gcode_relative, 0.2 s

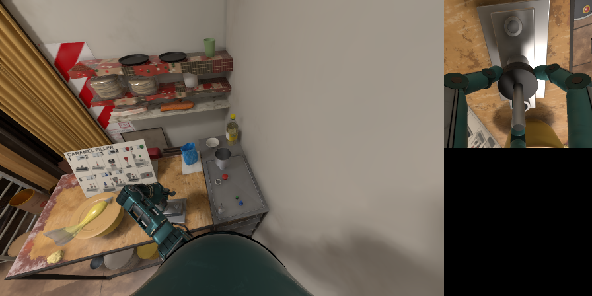R 409 317 967, 0 1 -100, -86 51 0, 46, tips 0 -32 152, 28 16 152, -26 15 152. Base. Head 0 48. Camera 109 0 1733, 67 0 -74, 0 -100 0

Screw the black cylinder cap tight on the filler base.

G91 G1 X0.3 Y-0.3 Z0.8 A-0.2 B0.2 C-23.7 S31.7
